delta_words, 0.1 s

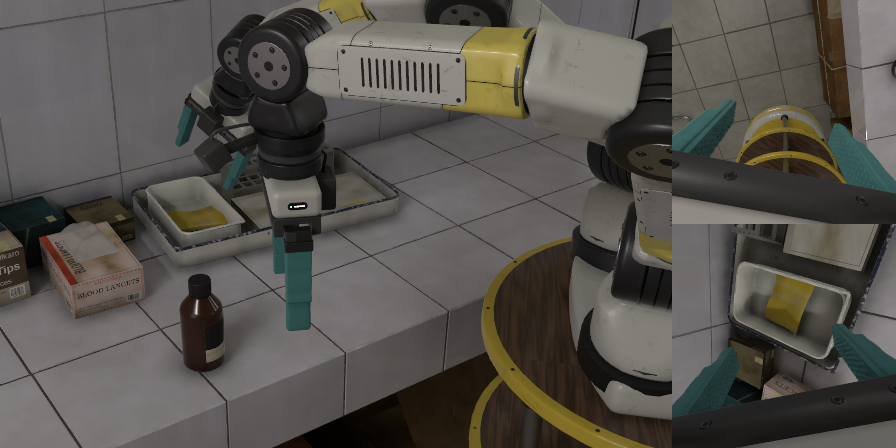R -201 666 1436, -32 87 38, 75 48 -46, 100. L -38 551 863, 0 100 1, -17 -1 99, 100. Camera 841, 1 48 88, 100 -2 0

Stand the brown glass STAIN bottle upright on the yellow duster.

R right 5 up 6 near 21 tipaway 5 ccw 8 L right 0 tipaway 0
